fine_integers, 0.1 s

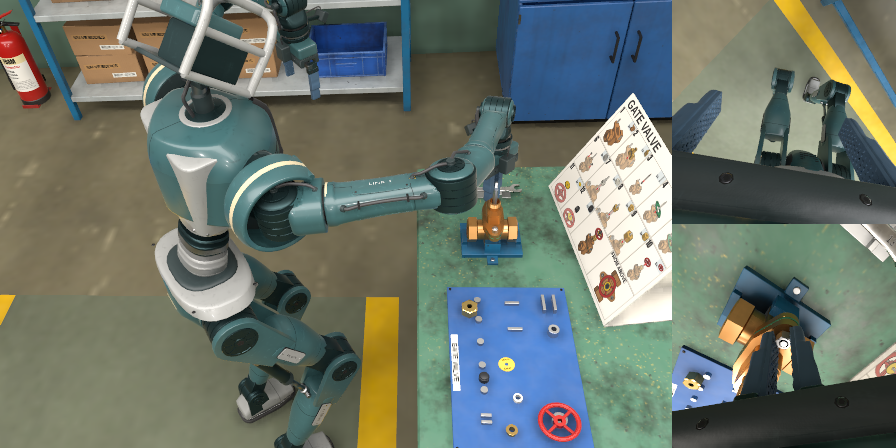R 549 -249 97, -11 -15 -98, 98 17 -13, 13. L 314 161 287, 0 0 -100, 0 -100 0, 110. Base. Camera -250 -1054 1196, 31 62 -72, 84 -53 -9
54893,-24944,9662,20017,23897,-2858,1320,31377,16083,28659,-31409,-26,-17,11000,0,0,0

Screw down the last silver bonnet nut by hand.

54750,-24960,9555,24670,18294,-2914,915,31361,16071,28661,-31407,-27,-17,11000,-22,-15,-3
